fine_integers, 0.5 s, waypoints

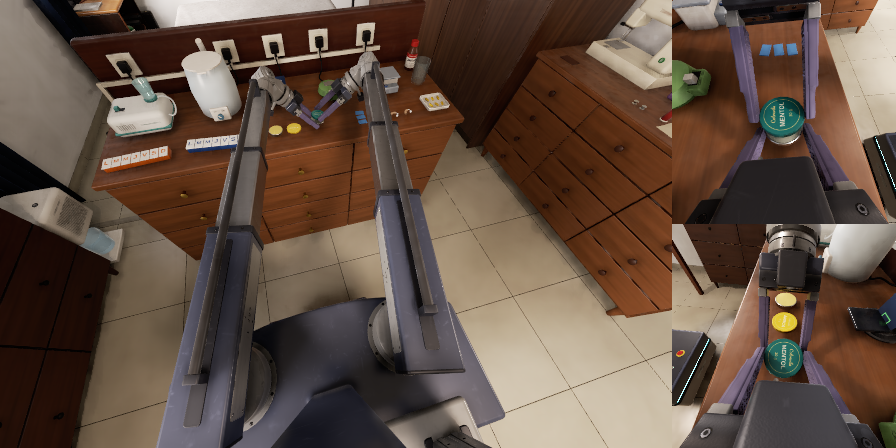R 869 -178 53, 1 77 -64, 100 -1 0, 56. L 869 -155 24, 1 -65 -76, -100 -1 0, 54. Camera 27 -18 652, 49 -13 -86, -26 -97 0
86909,-17800,5334,-17091,-16913,-8040,5618,86904,-15465,2383,18202,-18102,6691,5411

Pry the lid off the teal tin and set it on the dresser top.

86882,-24031,3027,-18952,-17037,-7395,4518,86912,-15462,1978,18384,-18263,6457,4475
